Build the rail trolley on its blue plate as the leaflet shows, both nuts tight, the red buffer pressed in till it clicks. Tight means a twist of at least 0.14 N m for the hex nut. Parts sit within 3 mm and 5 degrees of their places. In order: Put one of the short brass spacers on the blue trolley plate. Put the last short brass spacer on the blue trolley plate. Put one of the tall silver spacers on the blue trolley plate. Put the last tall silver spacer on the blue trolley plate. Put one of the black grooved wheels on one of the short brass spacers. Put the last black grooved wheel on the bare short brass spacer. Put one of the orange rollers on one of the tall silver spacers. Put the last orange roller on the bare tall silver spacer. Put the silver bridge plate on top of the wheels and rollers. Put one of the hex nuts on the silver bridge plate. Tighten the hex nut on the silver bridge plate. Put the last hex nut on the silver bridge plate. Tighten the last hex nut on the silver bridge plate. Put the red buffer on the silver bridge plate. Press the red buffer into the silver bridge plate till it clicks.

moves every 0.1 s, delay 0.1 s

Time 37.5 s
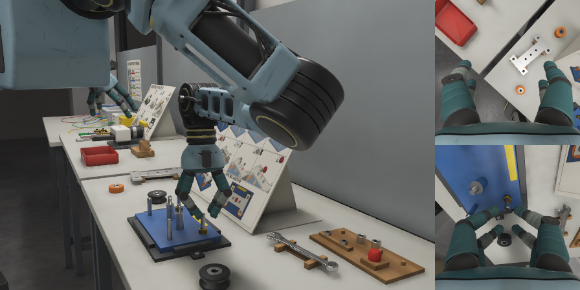C511 R494568435503599487598500522023t519479630i519518630m481516630r481484630e524511372 L421531552518589543592500460112t519566631i519434631m481434631r481566631e346508496

R555488496514504503500r500496501
R566494494516504503500
R570497493517504503500
R572499493517504502500
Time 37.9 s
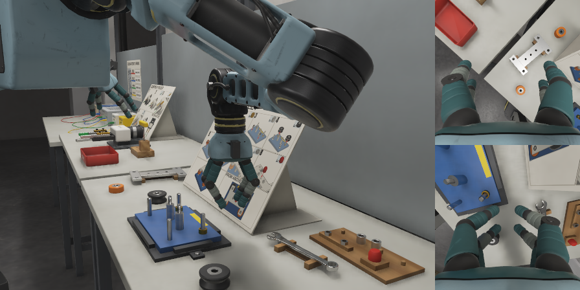C511 R509563434500600501598500518024t519480631i519520631m481519631r481480631e528503360 L421531552518589543592500460112t519566631i519434631m481434631r481566631e346508496

R572500495518505502500
R572502496518505502500
R571503497518505502500
R573504500517505501500
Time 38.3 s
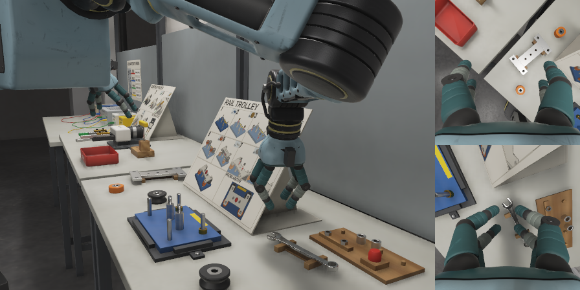C511 R533563433497598521599500513024t519480631i519520631m481520631r481480631e528494347 L421531552518588543592500460112t519566631i519434631m481434631r481566631e346508496

R573504502517505501500
R571506505516504500500
R565509506515504500500
R552513506513504500500
